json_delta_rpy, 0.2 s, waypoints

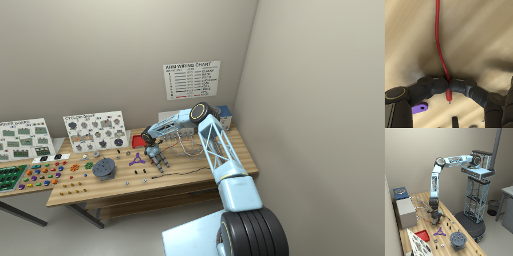R 774 233 4, -9 5 -99, -85 -52 6, 0, tips 0 -14 158, 30 120 162, 0 9 160, -30 118 163. Base. Camera 17 178 1076, 67 -22 -71, -31 -95 0

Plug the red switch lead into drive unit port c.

{"arm": {"position": {"x": -0.9, "y": 0.4, "z": 2.3}, "rotation": {"roll": 0.0, "pitch": 0.1, "yaw": 0.0}, "thumb": {"thumb_x": 0.0, "thumb_y": 1.7, "thumb_z": -0.1}, "index": {"index_x": 0.0, "index_y": 0.7, "index_z": -0.5}, "middle": {"middle_x": 0.0, "middle_y": -4.7, "middle_z": -2.8}, "ring": {"ring_x": 0.0, "ring_y": 0.2, "ring_z": -0.4}}}
